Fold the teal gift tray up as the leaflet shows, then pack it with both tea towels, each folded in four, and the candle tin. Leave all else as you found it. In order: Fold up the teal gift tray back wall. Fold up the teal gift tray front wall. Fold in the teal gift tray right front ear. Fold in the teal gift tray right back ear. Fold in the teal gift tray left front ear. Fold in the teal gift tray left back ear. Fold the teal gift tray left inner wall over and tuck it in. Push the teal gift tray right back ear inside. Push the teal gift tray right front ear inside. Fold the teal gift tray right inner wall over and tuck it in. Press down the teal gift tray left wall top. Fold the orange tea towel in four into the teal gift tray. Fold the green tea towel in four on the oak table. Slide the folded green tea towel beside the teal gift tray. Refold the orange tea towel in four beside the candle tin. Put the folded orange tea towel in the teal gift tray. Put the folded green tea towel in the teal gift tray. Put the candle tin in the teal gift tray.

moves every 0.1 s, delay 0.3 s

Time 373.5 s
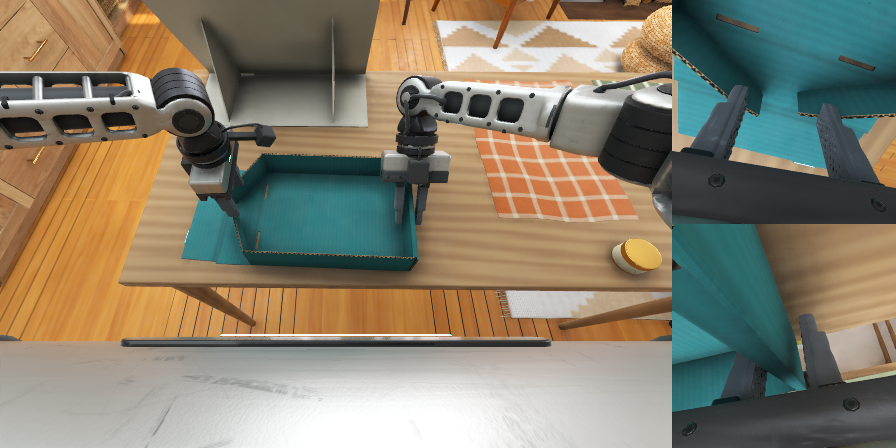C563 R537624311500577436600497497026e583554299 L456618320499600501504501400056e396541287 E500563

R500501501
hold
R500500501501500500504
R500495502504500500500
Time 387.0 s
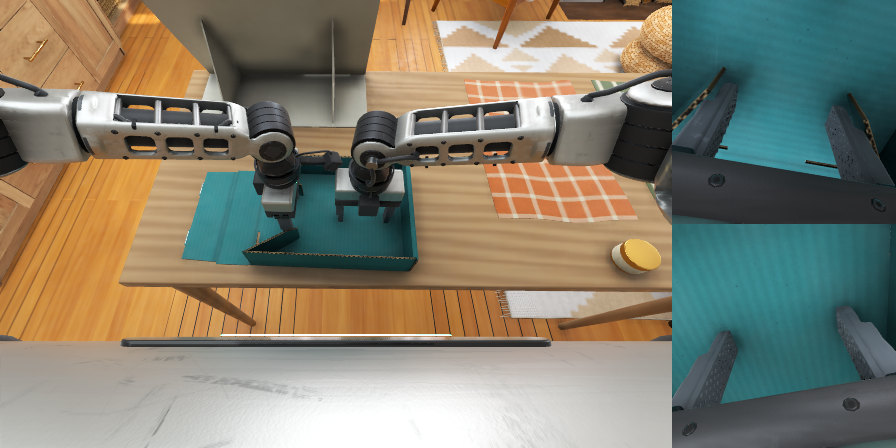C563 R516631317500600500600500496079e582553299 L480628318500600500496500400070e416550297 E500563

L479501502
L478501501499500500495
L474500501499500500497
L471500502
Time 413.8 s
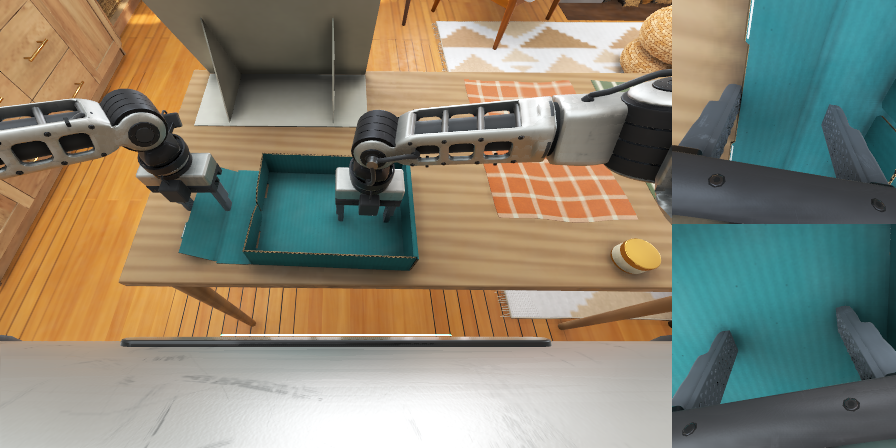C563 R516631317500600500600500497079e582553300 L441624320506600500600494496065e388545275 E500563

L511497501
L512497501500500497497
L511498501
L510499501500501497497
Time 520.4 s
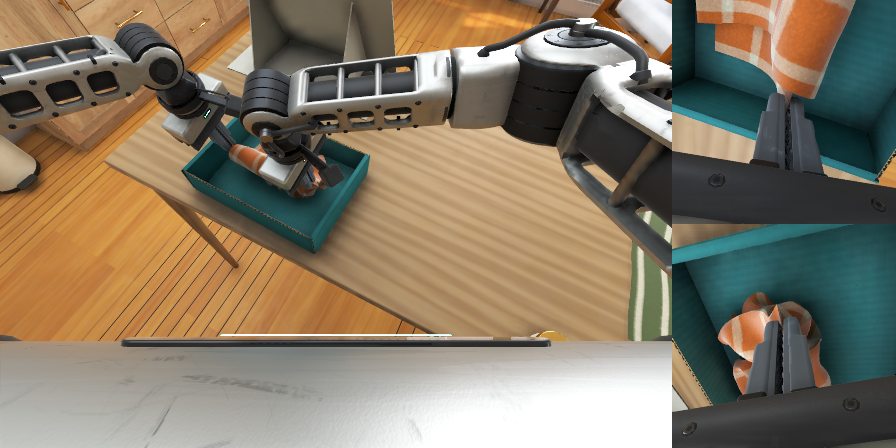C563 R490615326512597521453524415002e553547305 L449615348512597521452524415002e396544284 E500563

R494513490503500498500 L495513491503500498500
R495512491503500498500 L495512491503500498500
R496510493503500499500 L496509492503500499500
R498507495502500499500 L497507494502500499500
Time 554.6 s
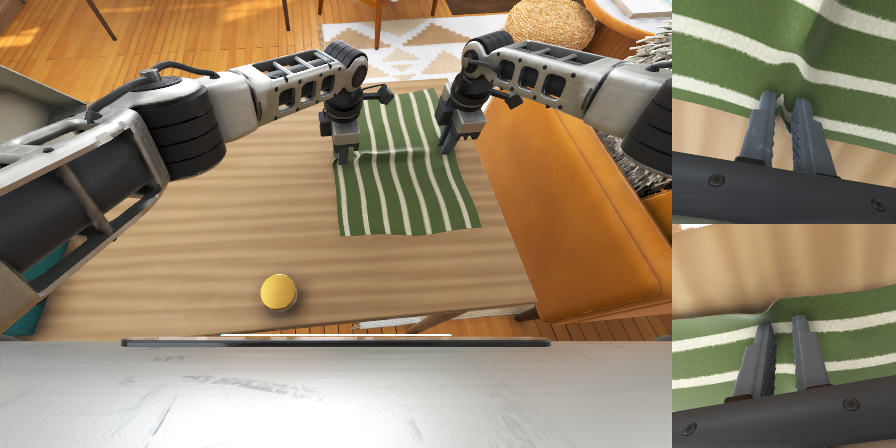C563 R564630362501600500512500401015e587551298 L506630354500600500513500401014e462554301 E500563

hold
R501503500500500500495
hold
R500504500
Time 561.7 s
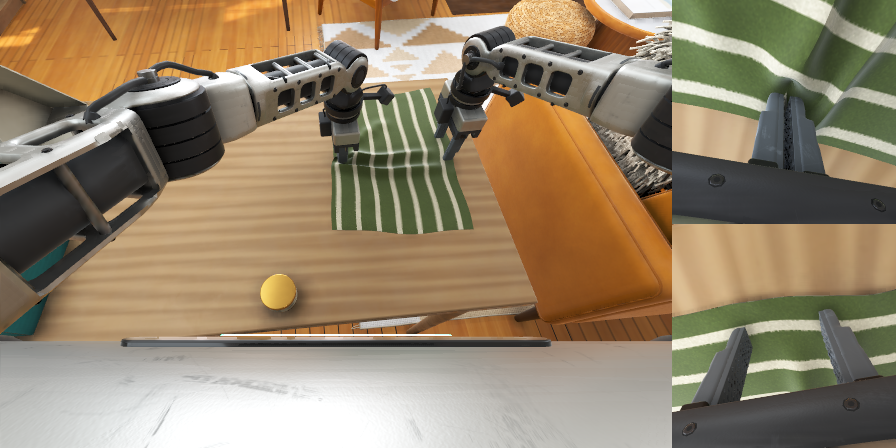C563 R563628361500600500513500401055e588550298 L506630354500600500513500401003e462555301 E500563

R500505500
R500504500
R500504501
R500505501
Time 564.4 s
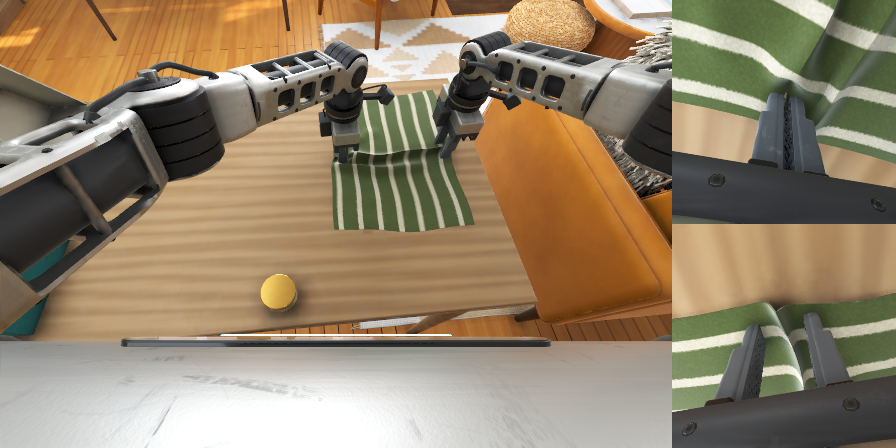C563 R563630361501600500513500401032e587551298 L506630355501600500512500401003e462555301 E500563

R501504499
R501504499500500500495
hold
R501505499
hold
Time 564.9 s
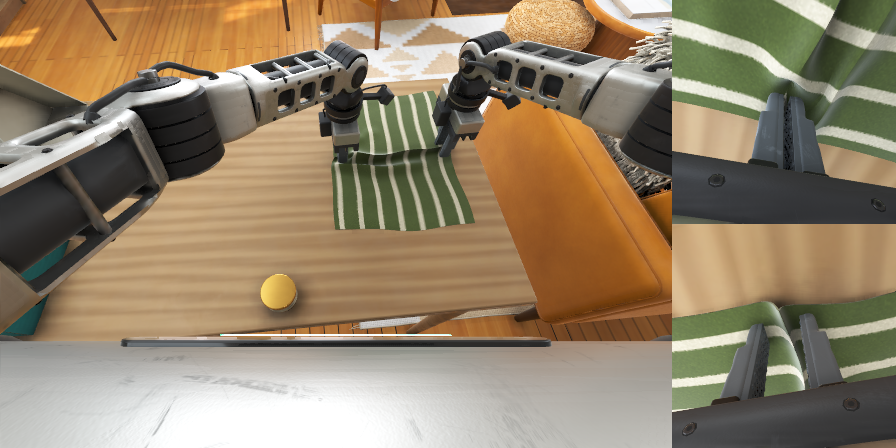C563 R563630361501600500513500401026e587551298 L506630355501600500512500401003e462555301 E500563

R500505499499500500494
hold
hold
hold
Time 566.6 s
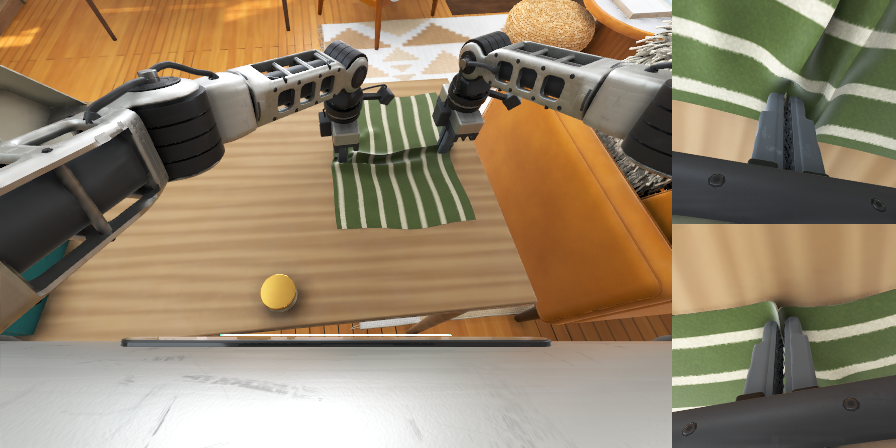C563 R563630361500600500513500401002e587551298 L506630355501600500512500401003e462555301 E500563

hold
hold
hold
R500499499 L498498500
R500493499 L498491499
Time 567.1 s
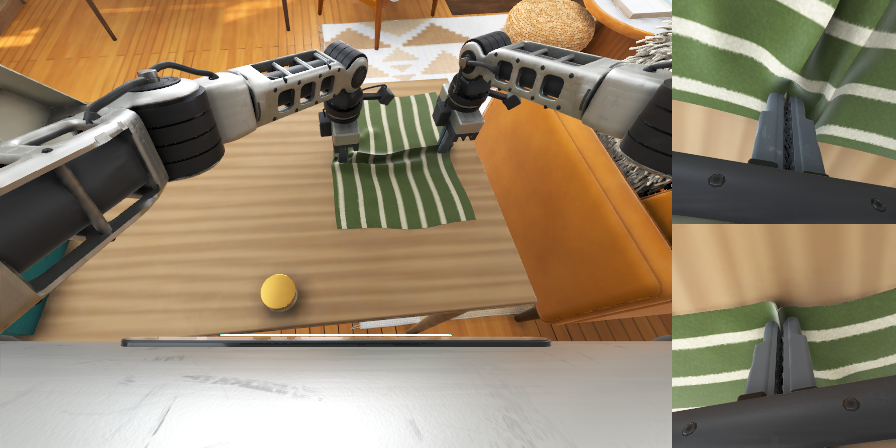C563 R563630361500600500513500401002e587551298 L506630355501600501512500401003e462555301 E500563

R499483500 L499482500500500500495
R498475500 L499475500
R499473500 L499473500
R499474499 L499473500
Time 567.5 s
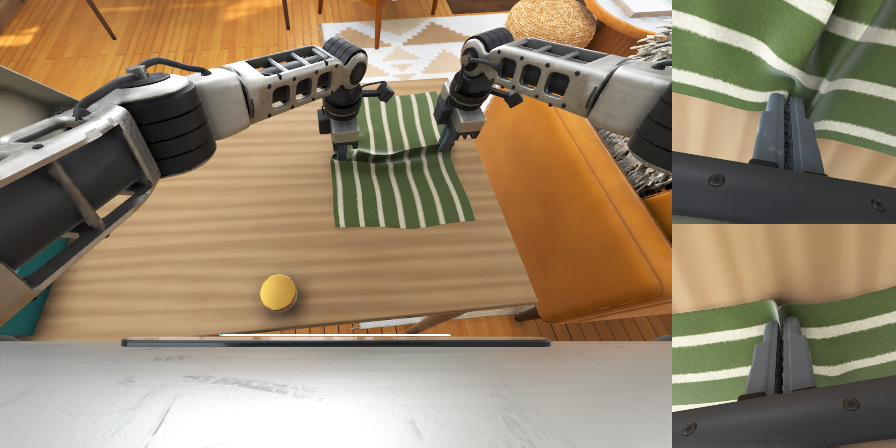C563 R563628361500600499513499401002e588550297 L505628354500600500513500401003e460554301 E500563

R499474499 L499474500
R498474498 L498474500
R498474498 L498474499
R498474499 L498474499
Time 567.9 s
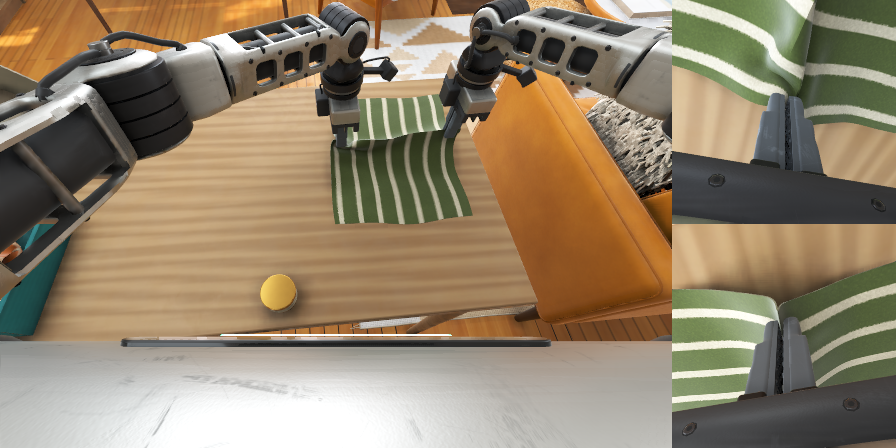C563 R562617361500600500513500401002e592545298 L505616354500600500513500401002e454550304 E500563

R496474499 L497475499
R495475499 L494475499e491485505
R493476498 L492476498499500501500
R491477497 L490476498
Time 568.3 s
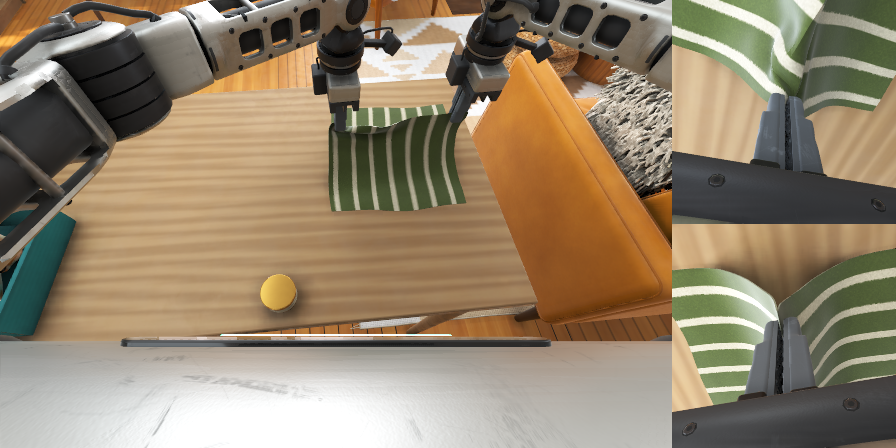C563 R561605360500600500513500401002e595540297 L504605354500600500513500401002e450545306 E500563

R489478496 L489476497
R487477497500501500500 L488477497500501500500
R486477497 L488477497
R487477497 L487477497
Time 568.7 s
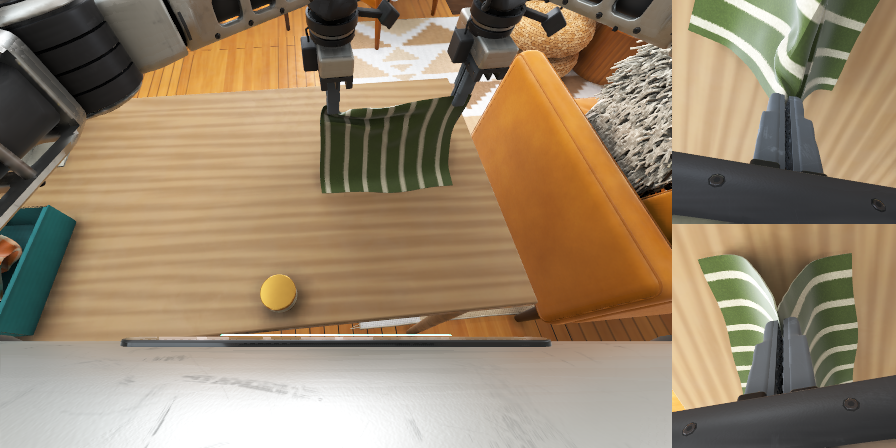C563 R558595359500600500513500401002e595535298 L500594353500600500513500401002e446540307 E500563

R488477497 L487476497
R488478497500501500500 L488477497
R490483497 L490482498
R493487498 L493488499
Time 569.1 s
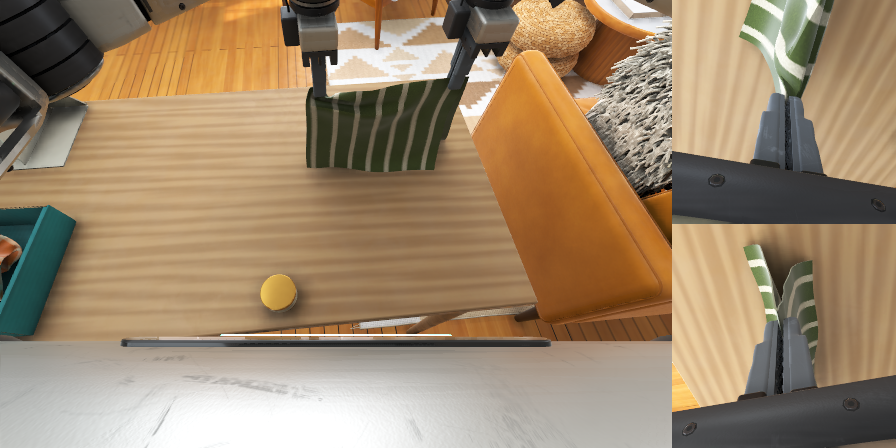C563 R552585358500600500512500401002e594531299 L495584352500600500512500401002e439536307 E500563

R497493499 L496494499
L499498500500501500500
hold
hold
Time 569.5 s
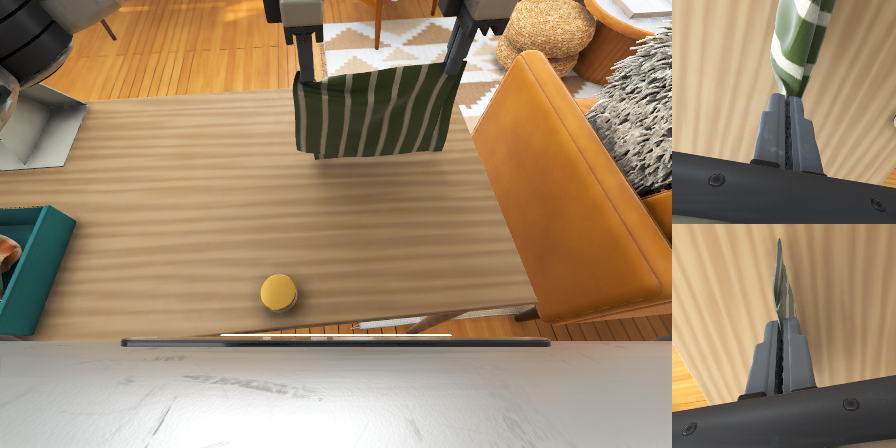C563 R548578356500600500511500401002e593528300 L491577351500600500512500401002e435532307 E500563

hold
hold
hold
hold
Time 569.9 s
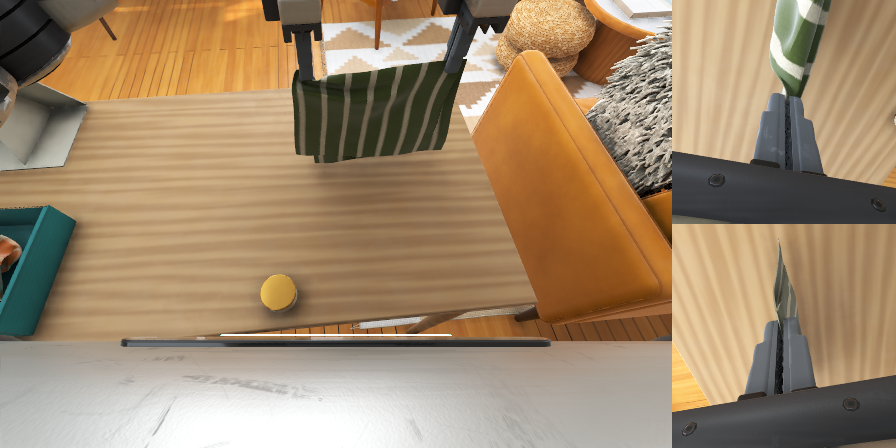C563 R548577356500600500511500401002e593528300 L491576351500600500511500401002e435532307 E500563

hold
hold
hold
hold
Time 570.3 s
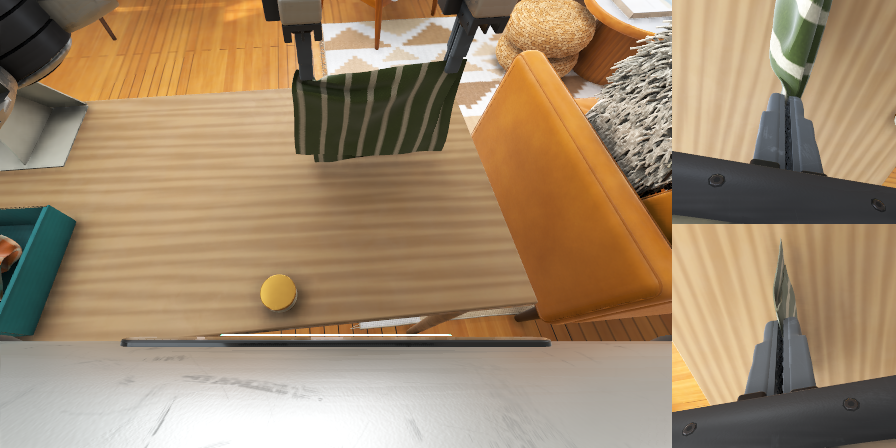C563 R548578356500600500511500401002e593528300 L491577351500600500511500401002e435532307 E500563

hold
hold
hold
hold
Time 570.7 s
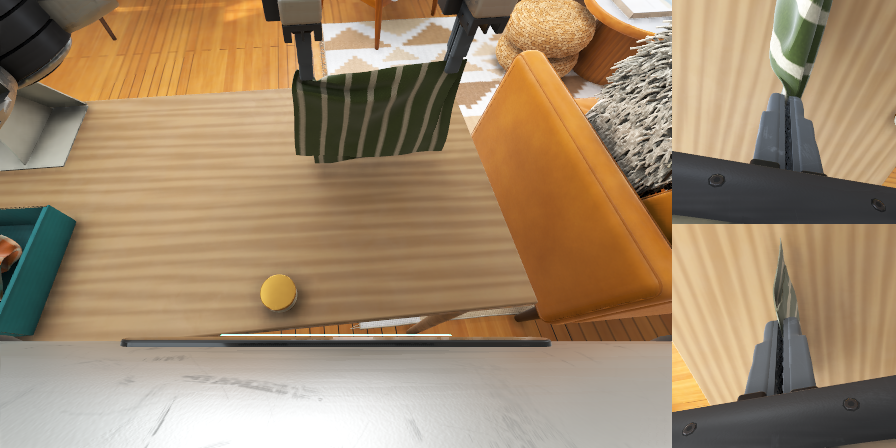C563 R548578356500600500511500401002e593528300 L491577351500600500511500401002e435532307 E500563

R500503497501500500500 L501503497
R500506493502500500500 L501507493502500500500
R501510488503500501500 L501512489503500501500
R501513485504500501500 L501515486503500501500
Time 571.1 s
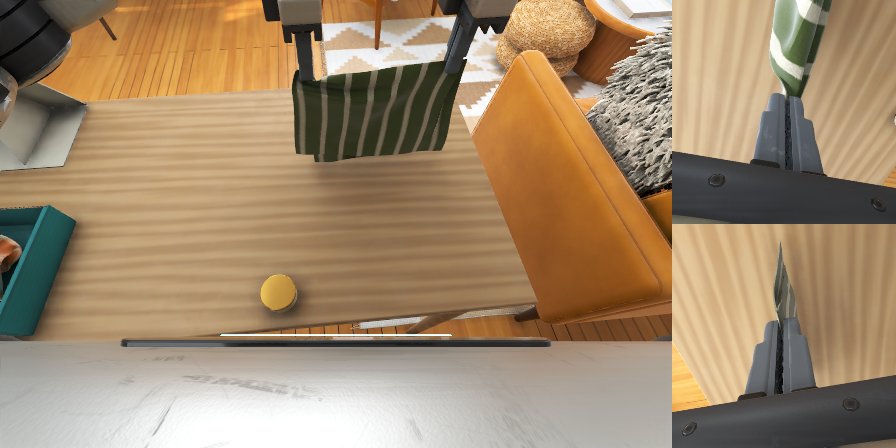C563 R548578356500600500511500401002e593528300 L491577351500600500511500401002e435532307 E500563

R502515484504500501500 L502515484504500500500
R502514484504500500500 L501515484504500500500
R502514484504500500500 L501514484504500501500e491505497
R501514483504500501500 L502514484504500501500
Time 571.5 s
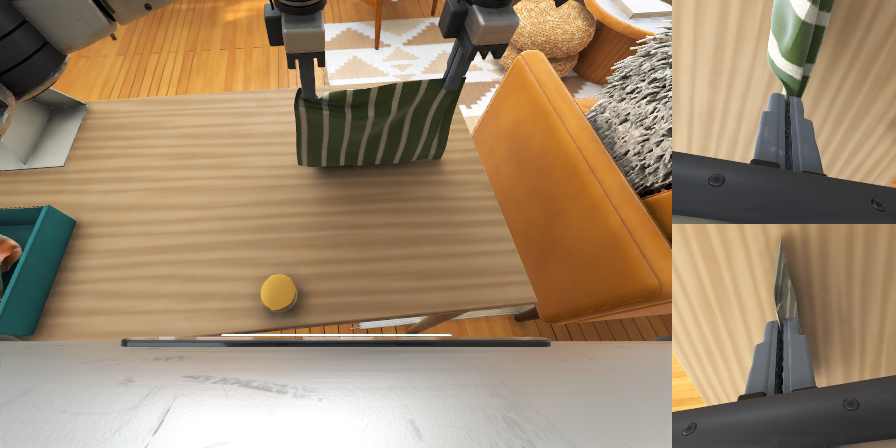C563 R549582351499600505511505401002e598530297 L492582346499600504511504401002e432535306 E500563

R502514483503500501500 L502514484504500500500
R502513484503500500500 L501515483503500500500
R501513484504500500500 L501514484504500500500
R502514484504500501500 L502514484504500501500
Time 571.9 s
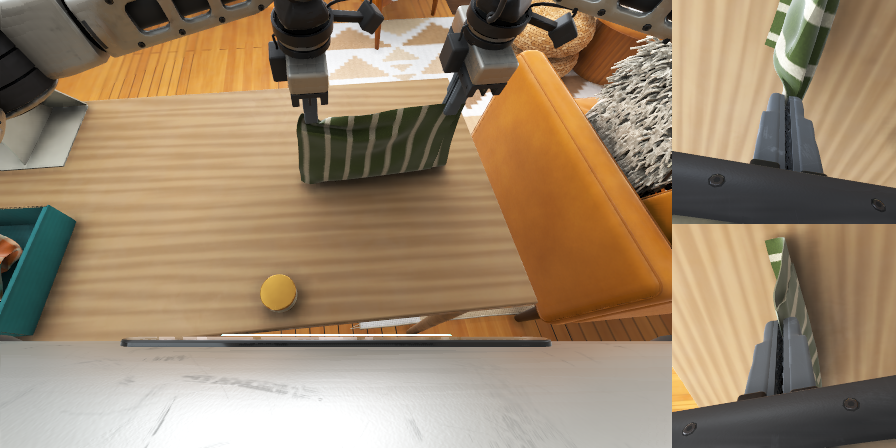C563 R549588344499599511511511401002e605533292 L493588339498599511511511401002e428538305 E500563

R502514484504500501500 L502514484504500501500
R502514484504500500500 L502514484504500500500
R502514484504500500500 L502513484504500500500
R502514484504500501500 L502514483504500501500
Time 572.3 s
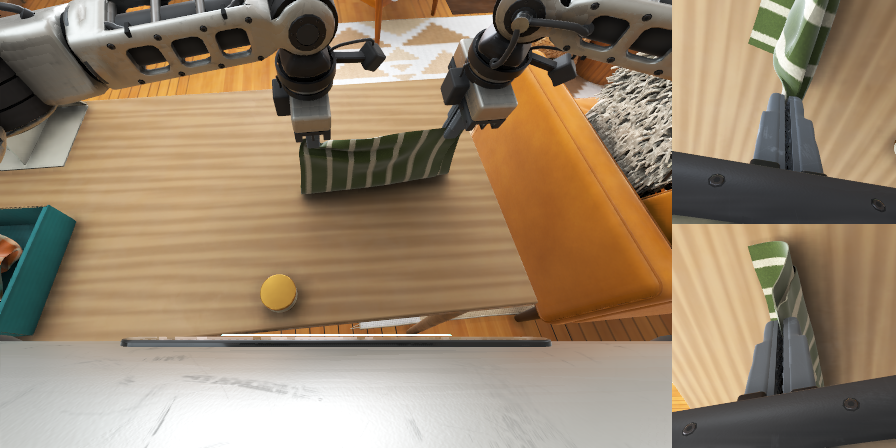C563 R550594337498599517511517402002e610535287 L493594331498599516511516402002e425542303 E500563

R502513484504500501500 L502514483504500501500
R502514484504500500500 L502514484504500500500
R502514484504500500500 L502514484503500500500
R501514485504500501500 L502514484503500501500
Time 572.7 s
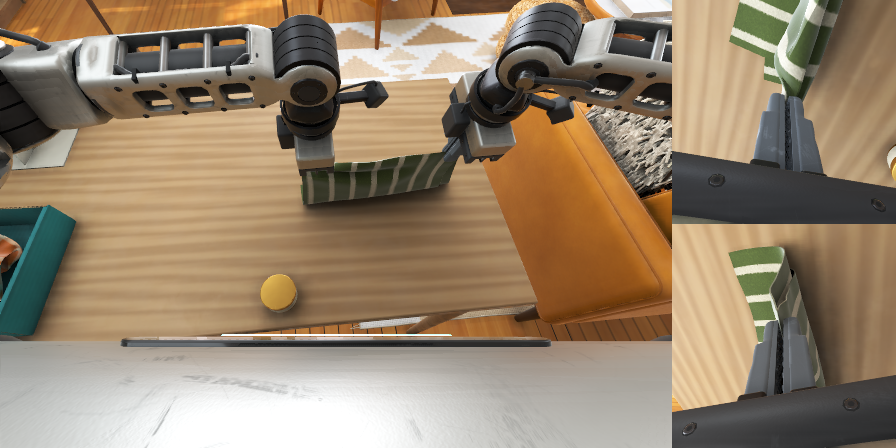C563 R551600330497597523511523403002e614538282 L494600324497597522511523403002e424546302 E500563

R502515484503500501500 L502514484504501501500
R502515484503500500500 L501515484504501500500
R501515485504500500500 L501515484504500500500
R501515485504500500500 L501515485504499500500
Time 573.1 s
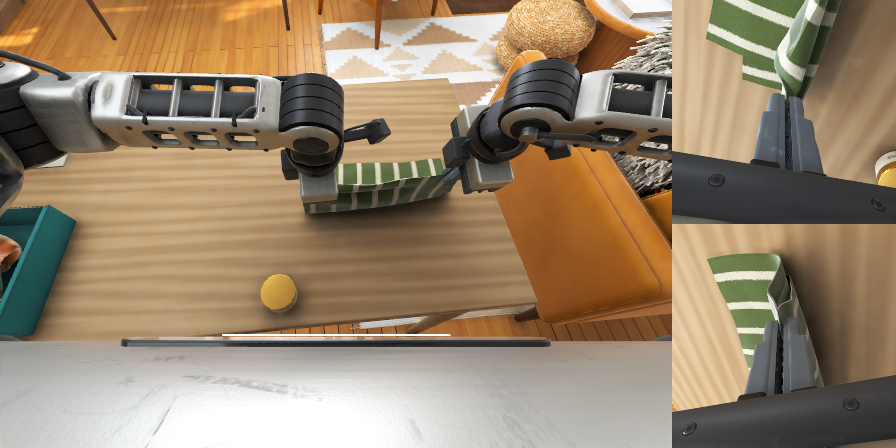C563 R552607323496596528510529405002e617541277 L495607317496596527511528405002e425550300 E500563

R502515485504500500500 L502515485503500501500
R502515485504500501500 L502515485503500501500
R502514485503500501500e504503492 L502515484504500500500e506509497
R502514485503500500500 L502516484504500500500
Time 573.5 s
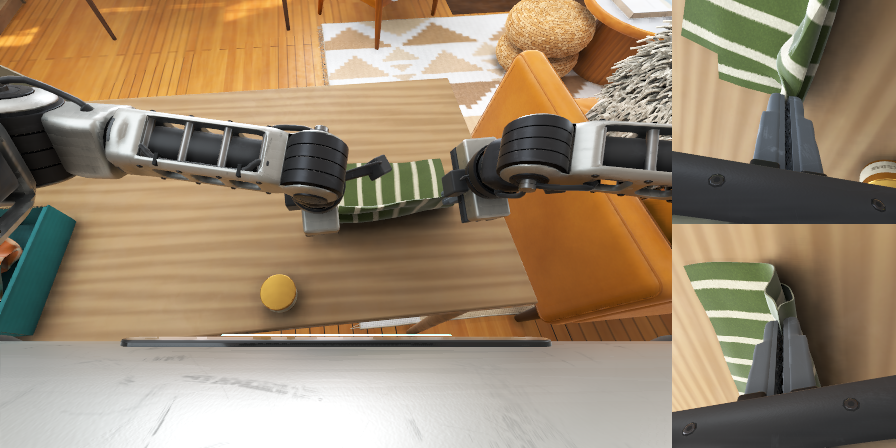C563 R553613316497594534510534406002e619544272 L495613310496594533511533406002e426555299 E500563

R501514485504500500500 L501516485503500501500
R502515484504500501500 L501515485503500501500
R502514484504500501500 L502514484504500500500
R501512484504500500500 L502512484504500500500
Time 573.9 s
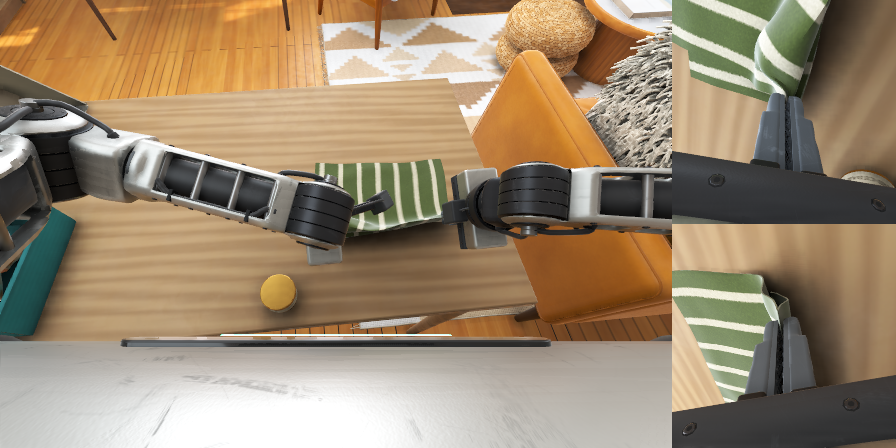C563 R553620310496592538510539408002e621546269 L496620304495592538511538408002e428560297 E500563

R499509488502500500500e501515485 L502509486503500501500
R501505494e502518479 L501506490503500500500
Re502511484 L500503495
R501500500501500500500
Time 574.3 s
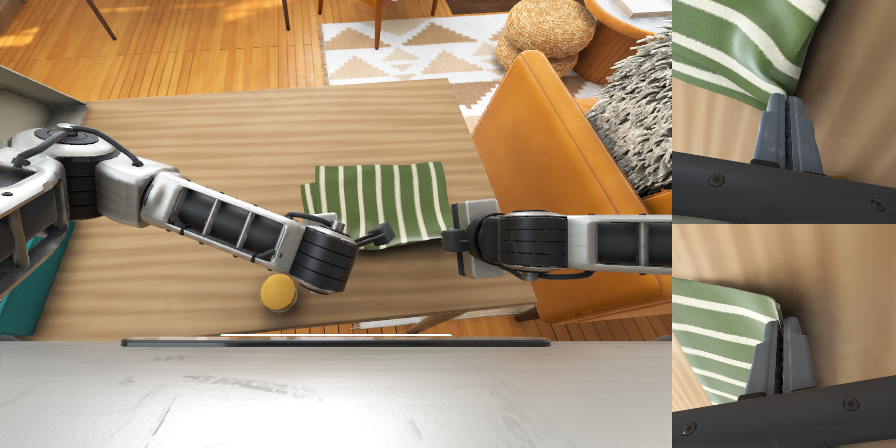C563 R554625303495590543510544411002e622549264 L497626297495590543510543410002e431565295 E500563

hold
hold
hold
L500500500500500501518
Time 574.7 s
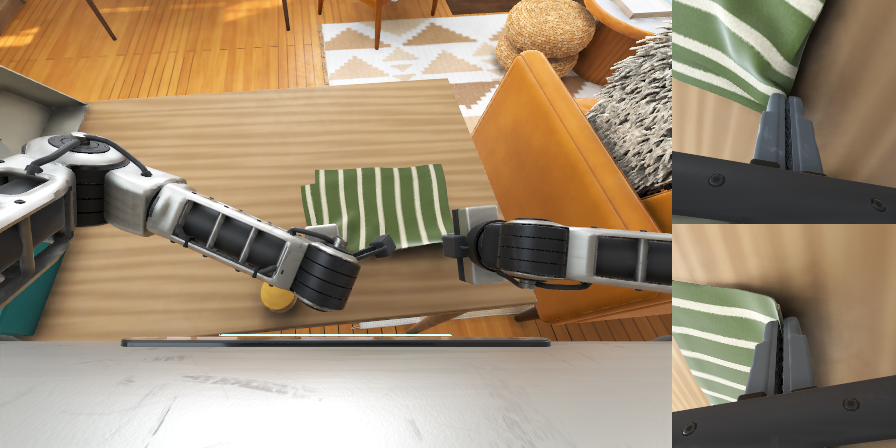C563 R554626302495590544510544411002e623554258 L497627295495589545510545411002e433567294 E500563

L500499500500500501538
L500496499
L500493498
L500491498497500499500
L501491499493500499505
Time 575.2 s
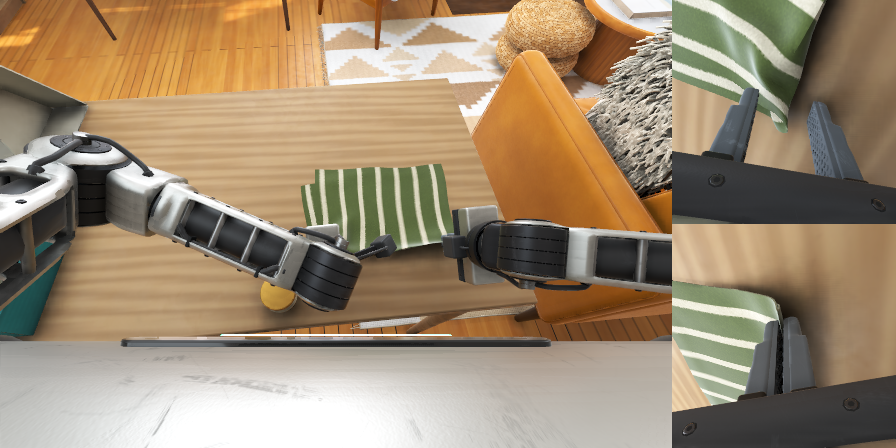C563 R554626302495590544510544411002e623554258 L497626295494589545510545411040e433567294 E500563

L501492500489500499500
L500493500486500499500
L500496502485500498500
L500500504485500498500
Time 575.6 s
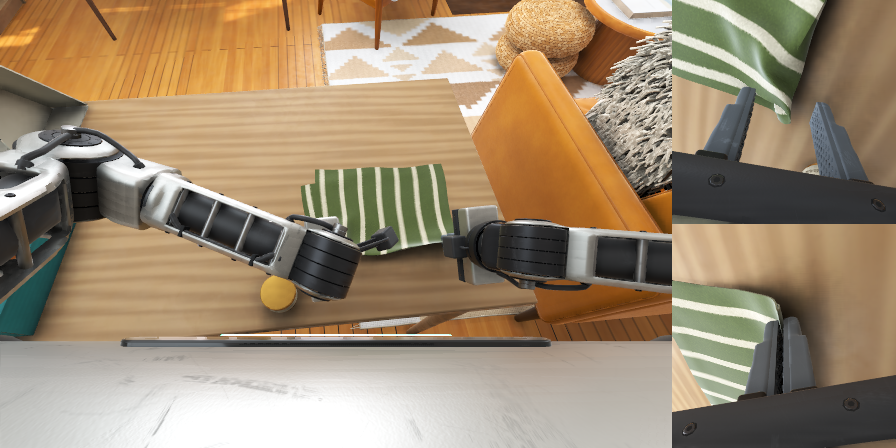C563 R554626302495590544510544411002e623554258 L498623294495592538510538408045e432566295 E500563

L501502504484500498500
L501502504485500499500
L500502504488500499500
L500501503491500499500
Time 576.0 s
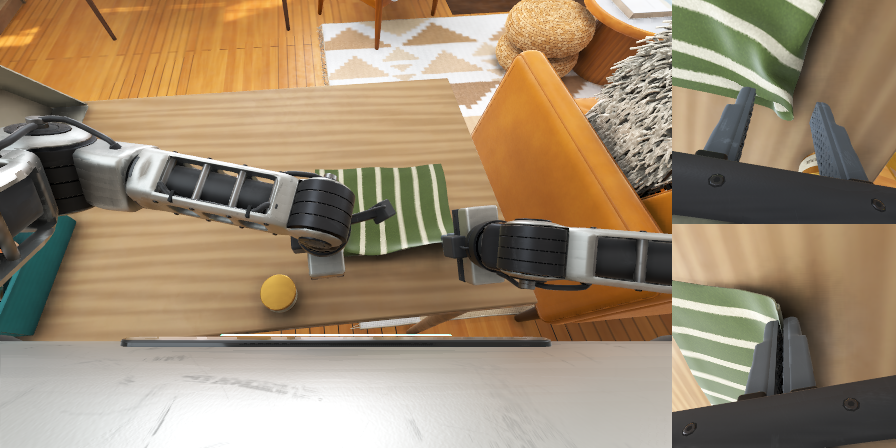C563 R554626302495590544510544411002e623554258 L498622295498599516511517402045e428563295 E500563

L500501501495500499500
L501500500
hold
hold
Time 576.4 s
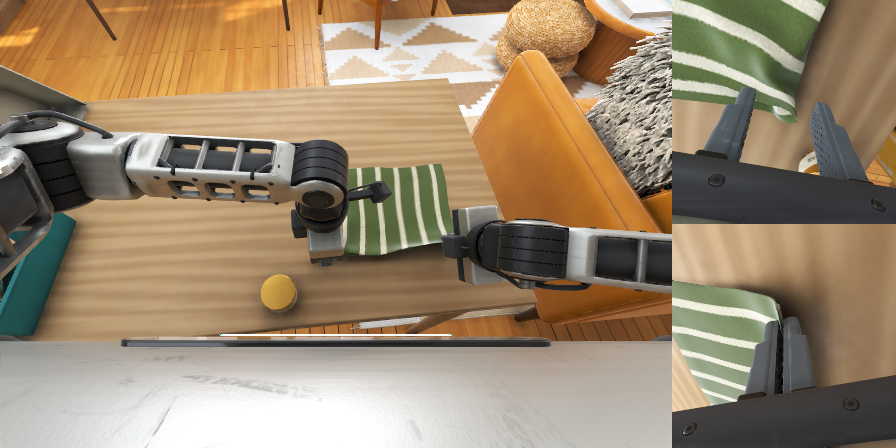C563 R554626302495590544510544411002e623554258 L498622297499600500511500401045e426562295 E500563

L501499507500500500504e502495504
L503499514500500500513
L504498521
L505499525
L504506523
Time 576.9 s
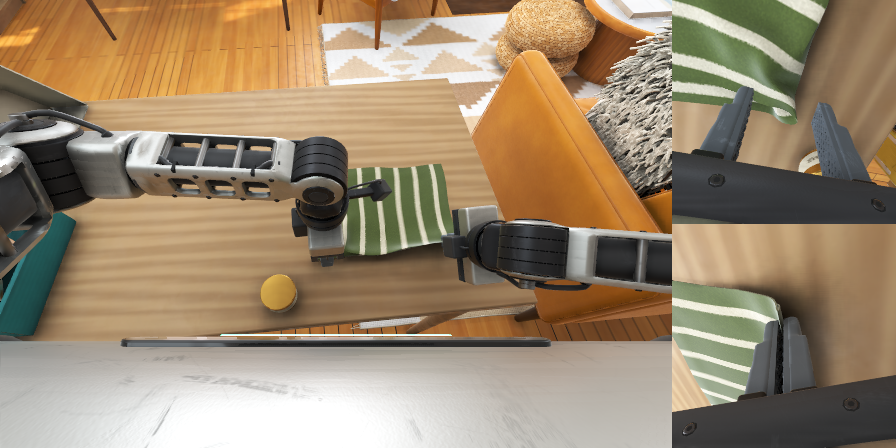C563 R554626302495590544510544411002e623554258 L498622298500600499511499401049e426561296 E500563

L503515517
L501517511
L500515506501500500505
L500508503
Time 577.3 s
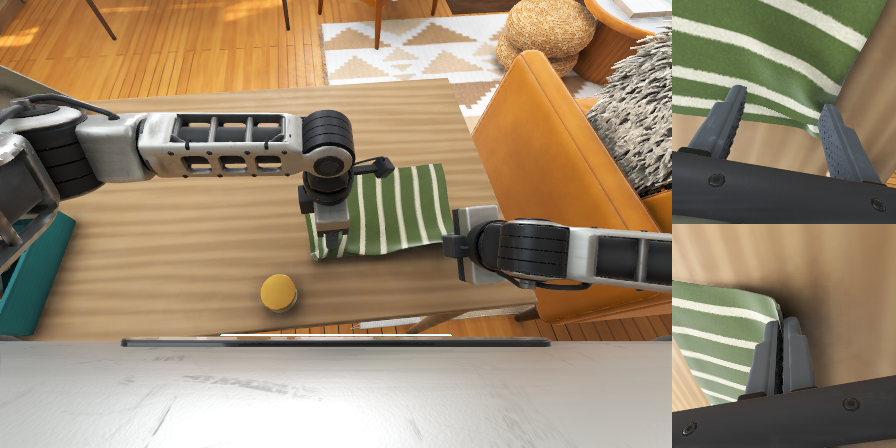C563 R554626302495590544510544411002e623554258 L500622307500600499511499401058e429560298 E500563

hold
L501500500500500500497
hold
L500500500
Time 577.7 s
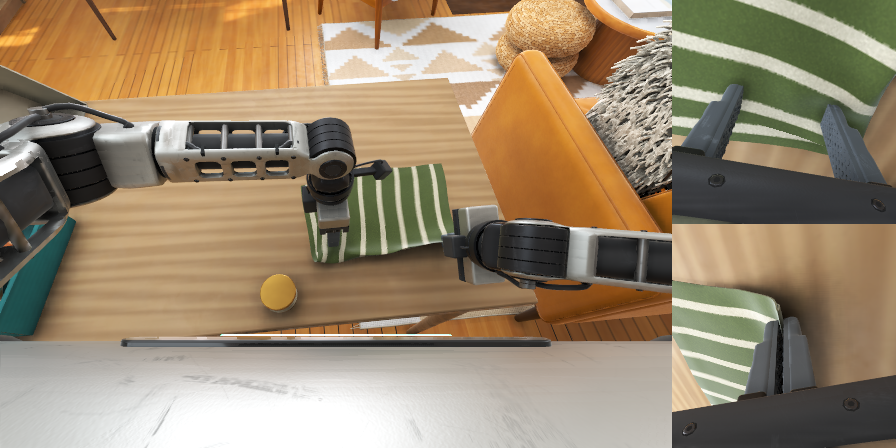C563 R554626302495590544510544411002e623554258 L500628311499600499511499401063e431562297 E500563

hold
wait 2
L500502500
L500503500
L500503500
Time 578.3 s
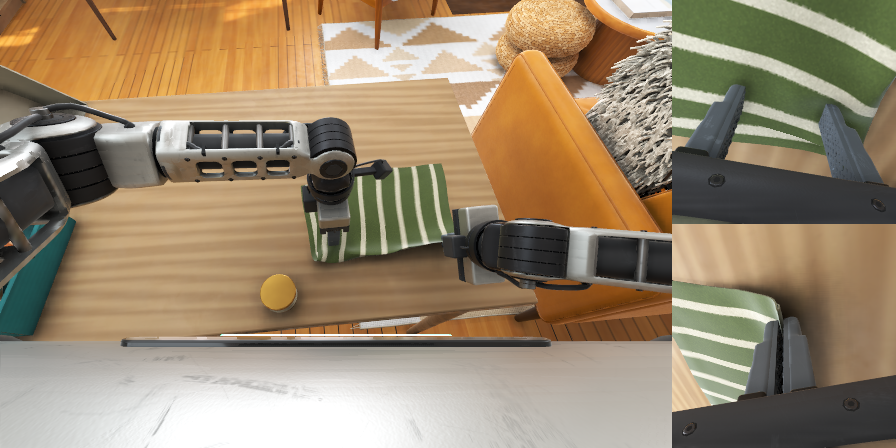C563 R554626302495590544510544411002e623554258 L500628311499600499511499401060e431562297 E500563

L500502500
L500503500
L500503500
L500503500
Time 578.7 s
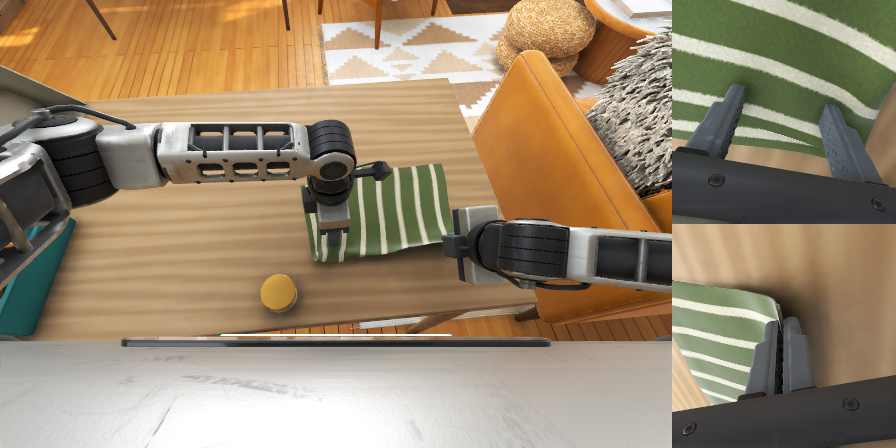C563 R554626302495590544510544411002e623554258 L500630311499600499511499401060e431562297 E500563

L500503500
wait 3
L500503499500500500493
L500502497
L499502496499499500494
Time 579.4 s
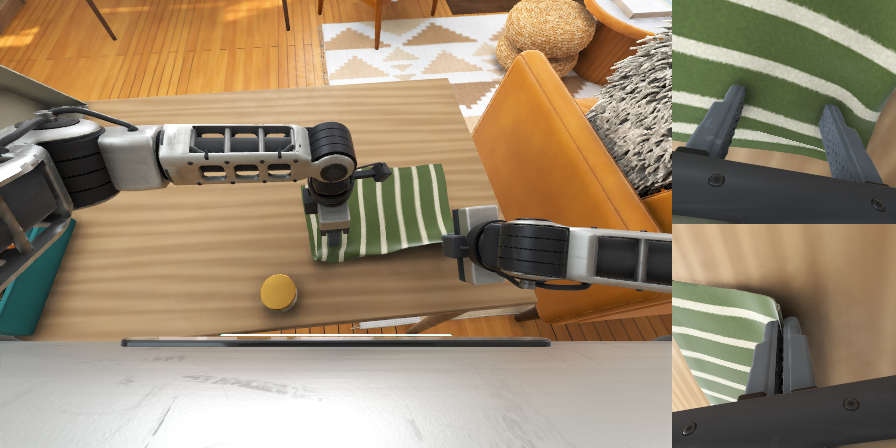C563 R554626302495590544510544411002e623554258 L500630311499600500511500401060e431563297 E500563

L499503496
L499503495500499500494
L499503495500499500500
L499502495499499500495
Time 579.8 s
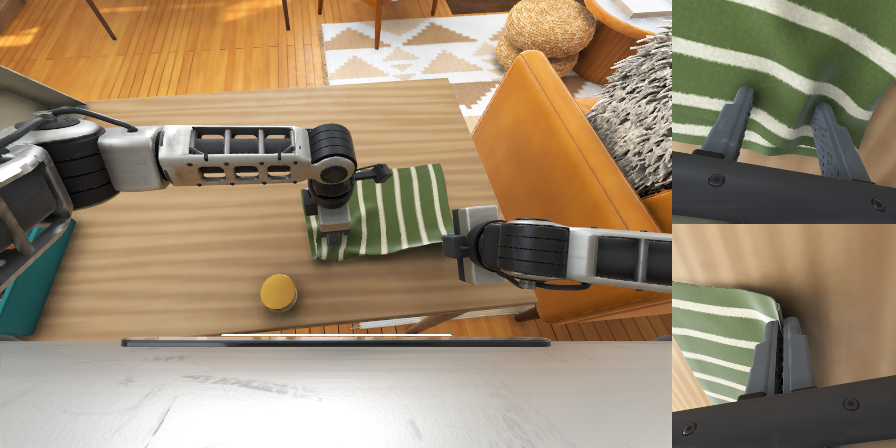C563 R554626302495590544510544411002e623554258 L501630310499600500512500401047e431563296 E500563

L498503495499499500500
L498503496499499500493
L499503495
L499503495500499500508
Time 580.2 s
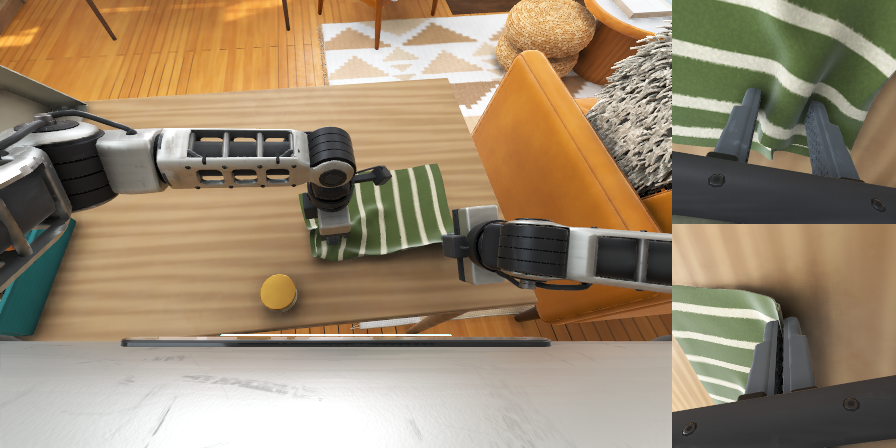C563 R554626302495590544510544411002e623554258 L501630309500600500513500401036e431563296 E500563

L499502495
L498502496499499501505
L499503495499498501500
L499502495500498500506
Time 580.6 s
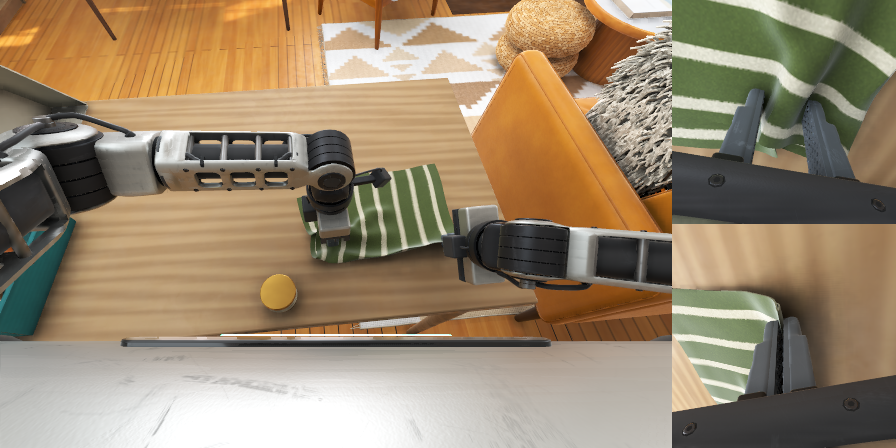C563 R554626302495590544510544411002e623554258 L500630307500600500514500401037e430564296 E500563

L499503495
L499503496499499500506
L499503495
L499503495499499500506
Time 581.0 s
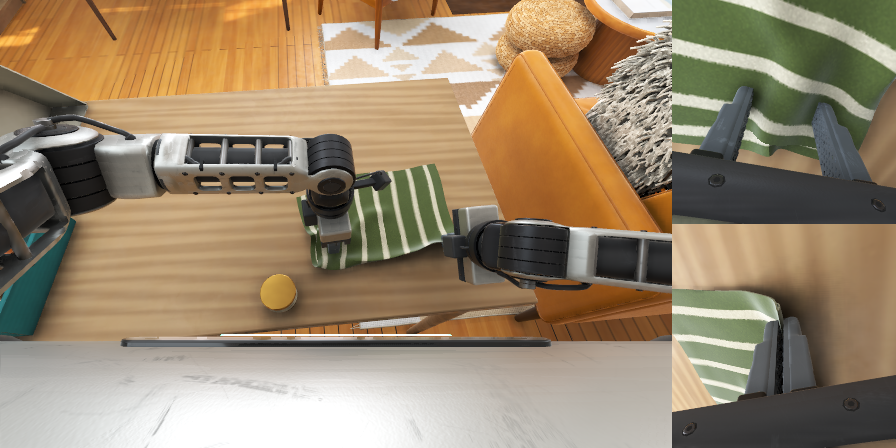C563 R554626302495590544510544411002e623554258 L500630306500600500516500401048e430564295 E500563

L499503495
L499503496
hold
hold
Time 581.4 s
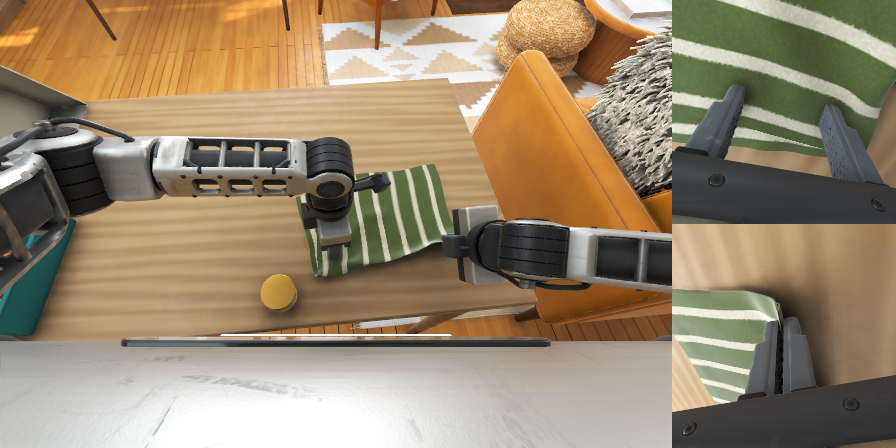C563 R554626302495590544510544411002e623554258 L500630304500600500517500402060e430564295 E500563

hold
R500499500500500500518 L498498498
R500498500500500500538 L498492499
R500496499 L499484502
R500493498 L500480504500499500503
